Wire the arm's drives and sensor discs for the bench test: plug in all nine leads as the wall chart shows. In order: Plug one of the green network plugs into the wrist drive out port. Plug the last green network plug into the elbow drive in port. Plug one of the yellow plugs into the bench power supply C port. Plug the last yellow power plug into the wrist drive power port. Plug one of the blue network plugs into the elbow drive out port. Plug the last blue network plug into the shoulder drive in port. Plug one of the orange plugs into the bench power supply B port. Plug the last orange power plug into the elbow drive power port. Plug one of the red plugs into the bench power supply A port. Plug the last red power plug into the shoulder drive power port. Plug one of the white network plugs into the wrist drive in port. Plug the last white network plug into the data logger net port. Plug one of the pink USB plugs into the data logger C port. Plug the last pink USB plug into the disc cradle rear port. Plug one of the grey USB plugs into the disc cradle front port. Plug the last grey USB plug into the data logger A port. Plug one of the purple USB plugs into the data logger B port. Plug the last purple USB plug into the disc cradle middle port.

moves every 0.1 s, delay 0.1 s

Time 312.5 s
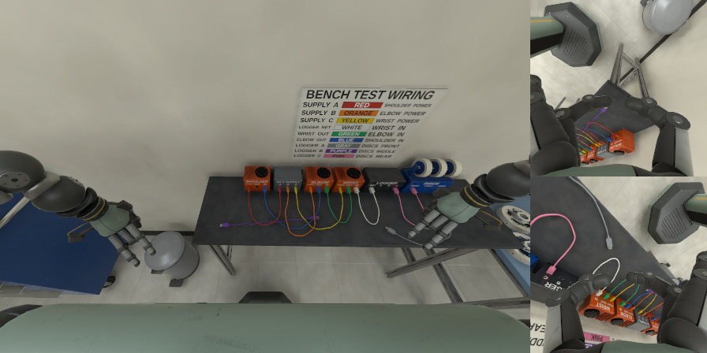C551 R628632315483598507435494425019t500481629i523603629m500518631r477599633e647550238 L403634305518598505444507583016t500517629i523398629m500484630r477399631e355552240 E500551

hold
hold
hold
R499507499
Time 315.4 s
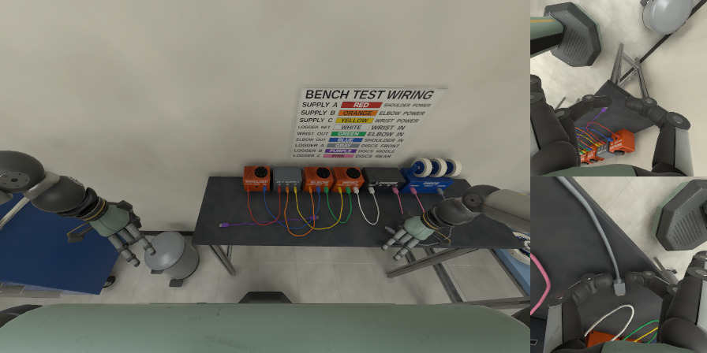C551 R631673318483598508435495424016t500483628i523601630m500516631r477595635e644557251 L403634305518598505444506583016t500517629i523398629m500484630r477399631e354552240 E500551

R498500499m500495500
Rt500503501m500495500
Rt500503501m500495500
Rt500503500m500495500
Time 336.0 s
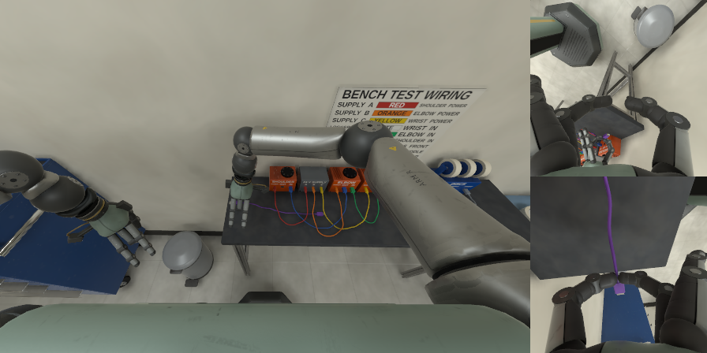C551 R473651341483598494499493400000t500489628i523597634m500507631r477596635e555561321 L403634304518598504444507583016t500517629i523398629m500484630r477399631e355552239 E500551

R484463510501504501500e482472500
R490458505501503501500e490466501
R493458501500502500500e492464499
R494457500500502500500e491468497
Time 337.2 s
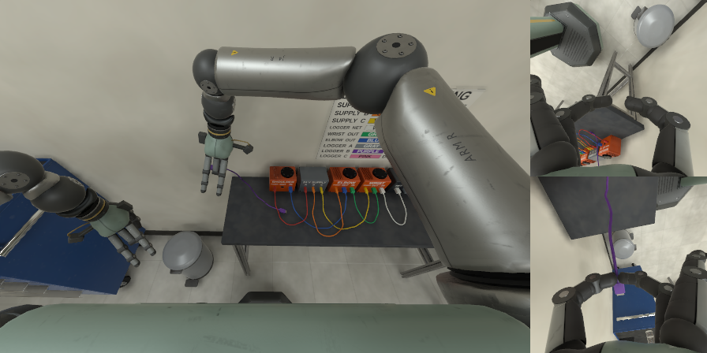C551 R463606346482598496490494401000t500489629i523597634m500507631r477596635e543525317 L404634305518598505444506583016t500517629i523398629m500484630r477399631e355552239 E500551

R501482499e497483493
R501482499500501501500e497486494
R502482499
R502482499500500500500
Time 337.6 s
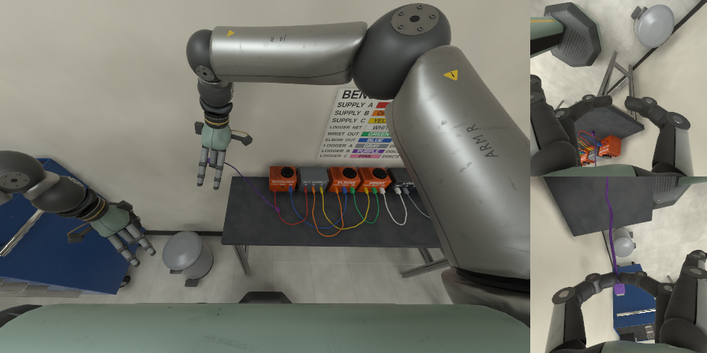C551 R463599346482598496489494401000t500489629i523597634m500507631r477596635e543518315 L404634304518598505444506583016t500517629i523398629m500484630r477399631e355552239 E500551

R501482499
R501484499
R501486499e495490495
R501492498e496492496
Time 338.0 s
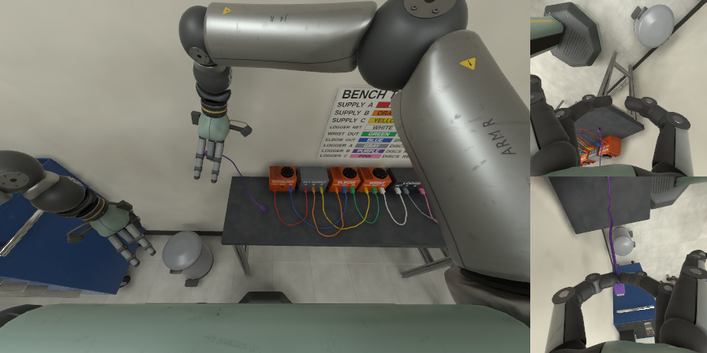C551 R463592346482598496489494401000t500489629i523597634m500507630r477596635e543514313 L404634305518598505444506583016t500517629i523398629m500484630r477399631e355552239 E500551

hold
hold
hold
R502499499
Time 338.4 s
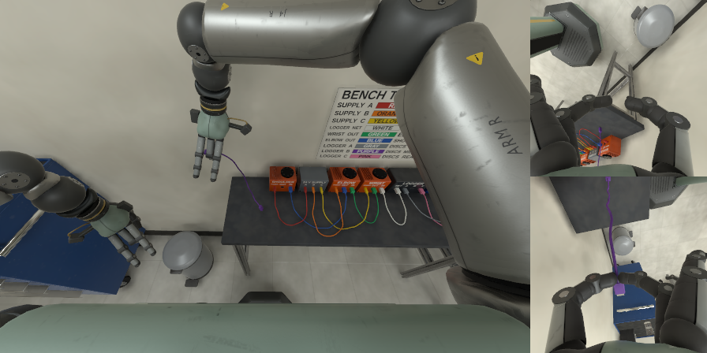C551 R463591346482598496489494401000t500489629i523597634m500507630r477596635e542512312 L404634305518598505444506583016t500517629i523398629m500484630r477399631e355552239 E500551

R502497498
R505491495
R507485492
R510477490e508485493
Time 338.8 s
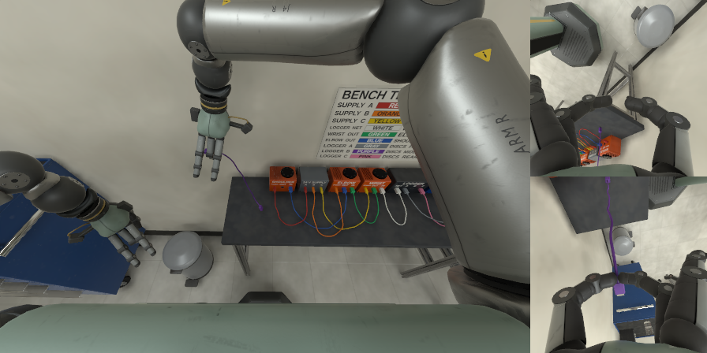C551 R464589345482598496489494401000t500489629i523597634m500507630r477596635e544511312 L404634304518598505444506583016t500517629i523398629m500484630r477399631e355552239 E500551

R514474487e512478490
R523475485e522480491
R532480485e532486495
R543490487e542493498
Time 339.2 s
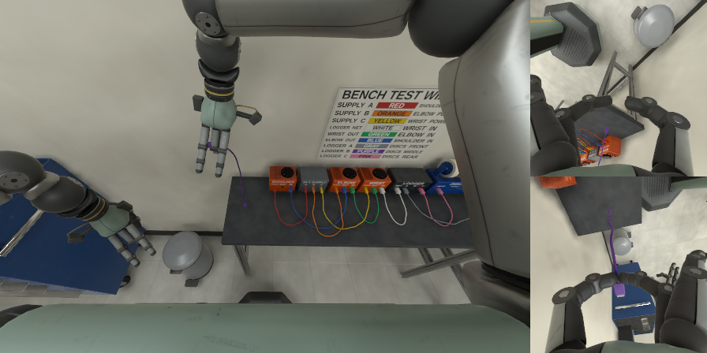C551 R471578340482598497489495401000t500489629i523597634m500506630r477596635e551503309 L404634305518598505444507583016t500517629i523398629m500484630r477399631e355552239 E500551

R549497489
R552500489499500500500
R551500488e546498491
R550500487e544492483
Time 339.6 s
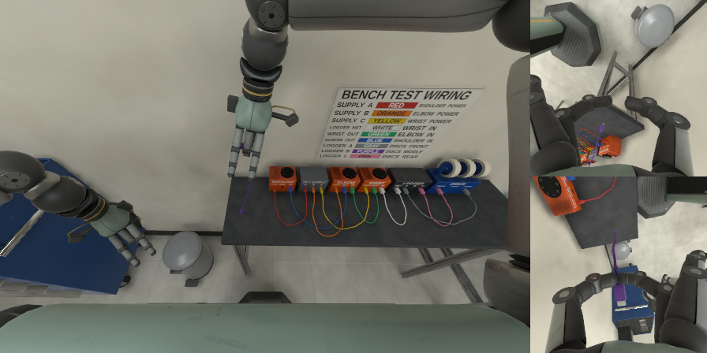C551 R492577335482598496489494401000t500489628i523597634m500506630r477596635e572502307 L403634305518598505444506583016t500517629i523398629m500484630r477399631e355552239 E500551

R550499487e543494481
R551499487e544500482
R552499488e542504482
R552500489e541505480
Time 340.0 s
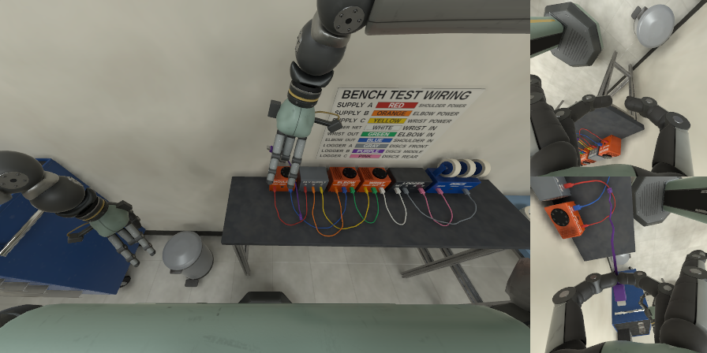C551 R513577331482598496489494401000t500489628i523597634m500506630r477596635e592500299 L403634305518598505444506583016t500517629i523398629m500484630r477399631e355553239 E500551

R551500489e538504476
R549500488e533498471
R543500489e528499473
R531499491
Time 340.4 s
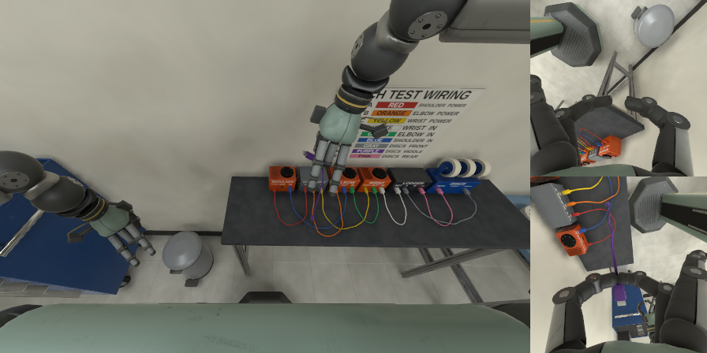C551 R535577326482598496489494401000t500489628i523597634m500506630r477596635e610501287 L403634305518598505444506583016t500517629i523398629m500484630r477399631e354553239 E500551

R520500495
R509500498
hold
hold
